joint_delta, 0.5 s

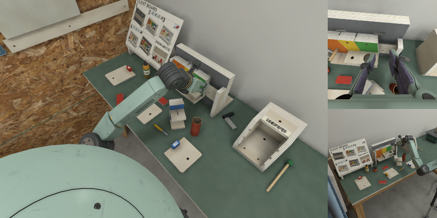R joints -93 90 56 111 92 76 -21, 710 279 231, 73 -1 -68, 2 -100 3, 35. Torso joints 607. Base. Camera 218 -25 784, 41 46 -79, 72 -70 -3

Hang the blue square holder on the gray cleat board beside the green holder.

R484613519506434653213563 B500500500
